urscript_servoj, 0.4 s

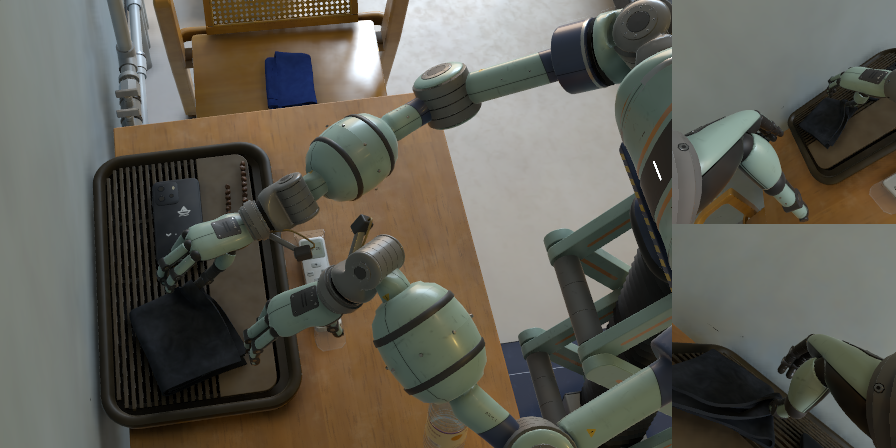R joints 53 20 -55 66 3 -25 50, 793 -91 95, 59 18 -78, 75 22 62, 41, tips 15 18 125, 24 74 125, 6 75 125, -10 40 66. L joints 70 24 -54 95 39 -96 51, 637 95 219, 0 0 -100, -100 0 0, 96, tips 15 12 123, 21 -106 124, 4 -106 125, -13 -107 122. Torso joints 342. Camera 691 818 1578, -8 -55 -83, -99 15 0
servoj([0.9337, 0.3509, -0.9659, 1.1601, 0.0555, -0.4280, 0.8681]) # right
rq_move(146) # right
set_thumb([0.015, 0.018, 0.125]) # right
set_index([0.024, 0.074, 0.125]) # right
set_middle([0.006, 0.075, 0.125]) # right
set_ring([-0.010, 0.040, 0.066]) # right
servoj([1.2187, 0.4115, -0.9496, 1.6499, 0.6840, -1.6674, 0.8920]) # left
rq_move(0) # left
set_thumb([0.015, 0.012, 0.123]) # left
set_index([0.021, -0.106, 0.124]) # left
set_middle([0.004, -0.106, 0.125]) # left
set_ring([-0.013, -0.107, 0.122]) # left
set_torso([0.342])

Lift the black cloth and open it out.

servoj([0.9217, 0.3385, -0.9558, 1.1366, 0.0375, -0.4084, 0.8689]) # right
rq_move(184) # right
set_thumb([0.015, 0.026, 0.125]) # right
set_index([0.024, 0.067, 0.125]) # right
set_middle([0.006, 0.068, 0.125]) # right
set_ring([-0.010, 0.040, 0.067]) # right
